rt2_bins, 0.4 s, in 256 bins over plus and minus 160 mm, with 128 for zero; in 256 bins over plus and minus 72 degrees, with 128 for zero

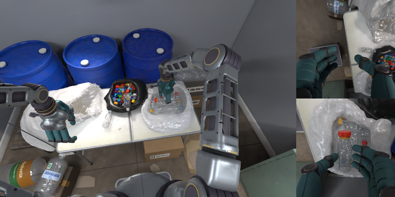R 770 -273 178, -1 -10 -100, 100 0 -1, 54, tips 0 -43 231, 37 37 234, 0 39 234, -37 37 234. L 486 381 387, 1 0 -100, 99 -16 0, 68, tips 0 49 232, 37 -46 234, 0 -46 234, -37 -46 235. Camera 50 -10 1222, 57 -9 -81, -15 -99 0

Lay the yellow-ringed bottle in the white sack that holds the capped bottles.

0 129 125 126 127 128 128 205 128 128 128 128 128 128 128 128 128 128 128 128 128 128 128 128 128 128 170 128 128 128 128 128 128 128 128 128 128 128 128
